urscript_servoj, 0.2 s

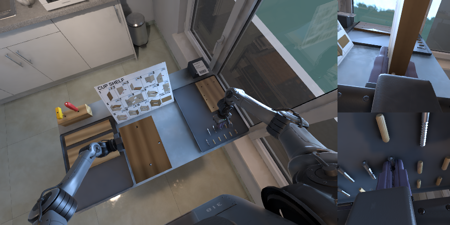R joints 19 42 -44 55 -73 -31 83, 284 -427 20, -34 0 -94, 0 -100 0, 6. L joints 34 24 -78 41 -36 72 4, 412 77 158, -1 -100 2, -100 1 -1, 20. Torso joints 658. Base. Camera 208 -21 963, 30 -13 -94, -40 -92 0
servoj([0.3398, 0.7272, -0.7738, 0.9564, -1.2670, -0.5497, 1.4519]) # right
rq_move(238) # right
servoj([0.5976, 0.4269, -1.3651, 0.7166, -0.6343, 1.2593, 0.0668]) # left
rq_move(200) # left
set_torso([0.658])
set_base([0.000, 0.000, 0.0000])

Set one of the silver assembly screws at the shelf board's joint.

servoj([0.3376, 0.7283, -0.7736, 0.9625, -1.2622, -0.5527, 1.4546]) # right
rq_move(242) # right
servoj([0.5963, 0.4275, -1.3585, 0.7184, -0.6390, 1.2554, 0.0730]) # left
rq_move(255) # left
